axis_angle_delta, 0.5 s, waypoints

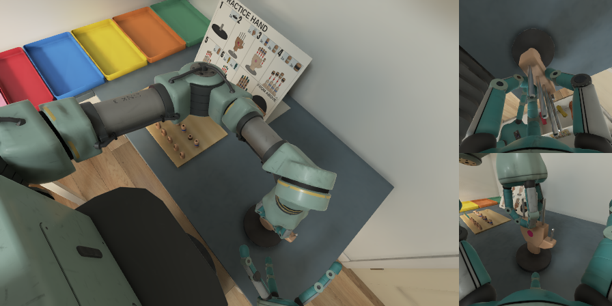R 357 -147 164, 76 64 0, 56 -66 -50, 142, tips 0 -109 127, 96 55 129, -96 55 129. L 410 -84 145, 8 -8 -99, 100 3 7, 18, tips 0 26 147, 5 -11 141, -7 -11 141. Base. Camera 199 -54 690, 38 29 -88, 75 -65 11

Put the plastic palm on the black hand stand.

right position: 0.0 0.0 0.0; rotation: -0.99 0.12 -0.01 0.1; thumb: 0.0 0.0 0.0; index: 0.0 0.0 0.0; middle: 0.0 0.0 0.0
left position: 0.1 0.1 -0.9; rotation: -0.86 0.18 0.47 0.1; gripper: 0.3; thumb: 0.0 -2.4 -1.1; index: -1.0 1.4 -0.8; middle: 1.1 1.3 -0.9
base: 0.0 0.0 0.0
